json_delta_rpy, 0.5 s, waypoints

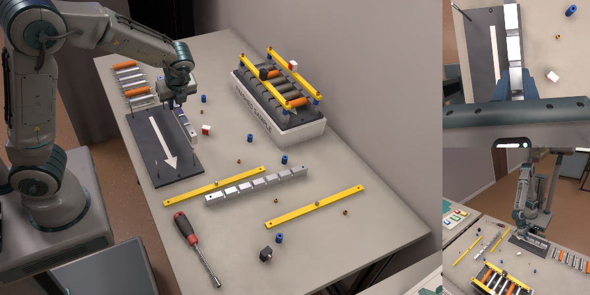R 460 144 146, 0 37 -93, 100 0 0, 18. Base. Camera 234 -697 843, 29 63 -72, 91 -41 1

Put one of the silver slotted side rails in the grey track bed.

{"arm": {"position": {"x": -1.5, "y": 3.5, "z": -33.8}, "rotation": {"roll": 0.6, "pitch": 0.3, "yaw": 0.5}, "grip": 0.00}}
